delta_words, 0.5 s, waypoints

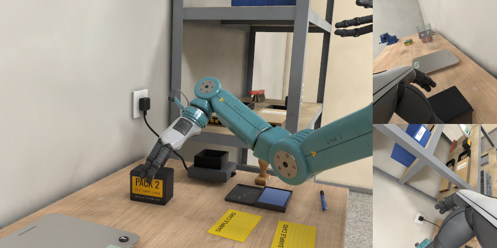R 367 -74 878, -100 4 2, 3 41 91, 96, tips 15 -12 123, 21 106 124, 4 106 125. L -65 288 843, -43 90 13, 30 0 95, 90, tips 15 5 125, 21 -99 126, 4 -99 125. Camera 1248, 1 21 98, 100 -3 0

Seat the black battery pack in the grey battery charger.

R right 0 L left 8 down 25 away 3 tipaway 0 close 15t500493500i500508500m500508500
